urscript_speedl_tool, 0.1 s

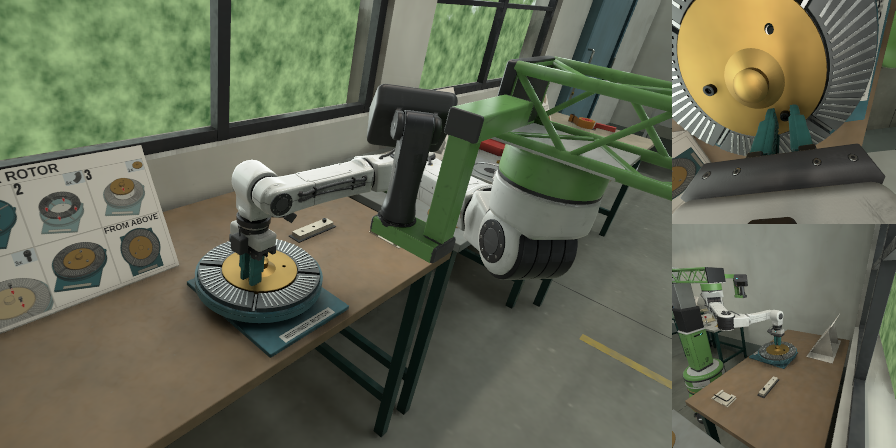R -108 618 832, 0 100 -1, 75 0 -66, 19. Base. Camera 700, 6 49 87, 99 -13 0

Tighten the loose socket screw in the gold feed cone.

speedl(in_tool([-0.001, 0.003, 0.004, 0.05, 0.01, -2.07]), a=5)
rq_move(204)
set_base([0.000, 0.000, 0.00])
